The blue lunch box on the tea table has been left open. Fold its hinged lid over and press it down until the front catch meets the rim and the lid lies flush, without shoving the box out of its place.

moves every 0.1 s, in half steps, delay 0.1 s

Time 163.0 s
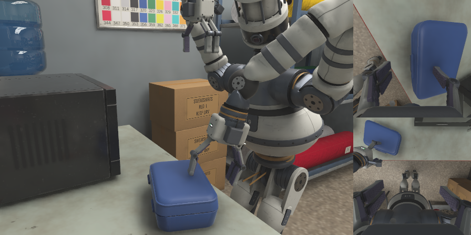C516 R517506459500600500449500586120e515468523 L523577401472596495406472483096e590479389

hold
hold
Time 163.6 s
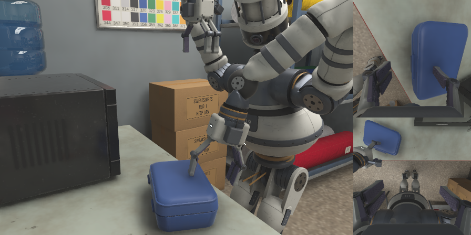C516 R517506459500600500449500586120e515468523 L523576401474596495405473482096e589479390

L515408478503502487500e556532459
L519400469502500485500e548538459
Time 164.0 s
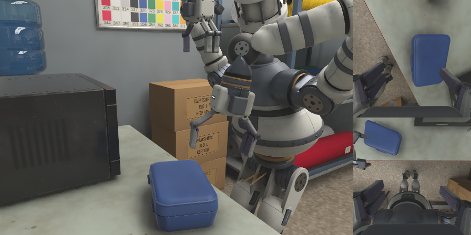C516 R517505459500600500449500586120e515468523 L526559397481598496403481483120e600485383

L513450478502500491500e505516486
L507476488e500512492
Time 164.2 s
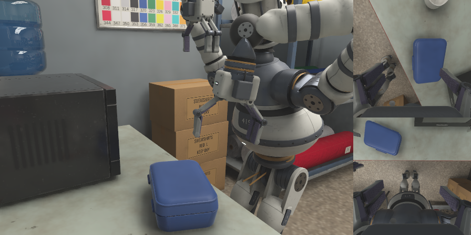C516 R517505459500600500449500586120e515468523 L529550393486599498402486483120e602487380

hold
hold
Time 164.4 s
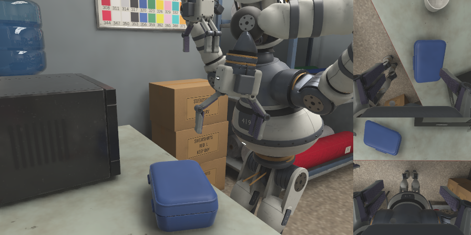C516 R517506459500600500449500586120e515468523 L529548392487599499402487483120e603489379

L500498500
hold
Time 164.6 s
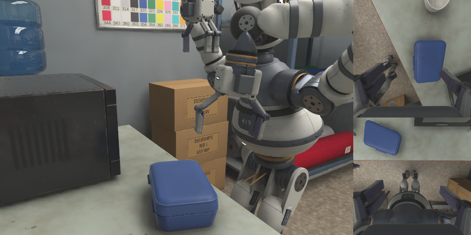C516 R517505459500600500449500586120e515468523 L529548392487599498402487483120e603489379

hold
hold
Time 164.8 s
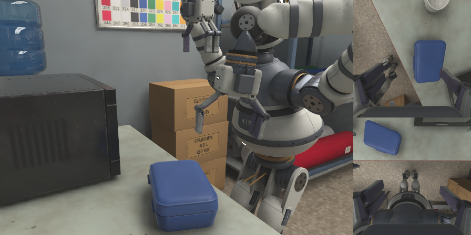C516 R517506459500600500449500586120e515468523 L529547392487599498402487483120e602489379

hold
hold
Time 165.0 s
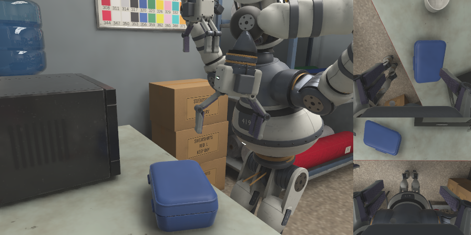C516 R517506459500600500449500586120e515468523 L529547392487599498402487483120e602489379

hold
hold
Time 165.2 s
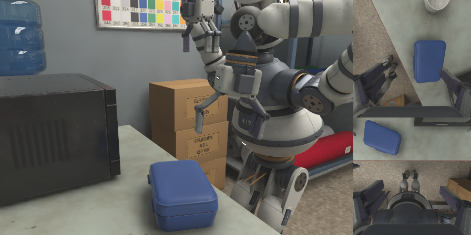C516 R517506459500600500449500586120e515468523 L529547392487599498402487483120e602489379

hold
hold
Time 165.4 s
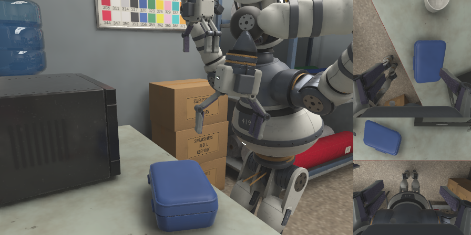C516 R517506459500600500449500586120e515468523 L529547392487599498402487483120e602489379

done
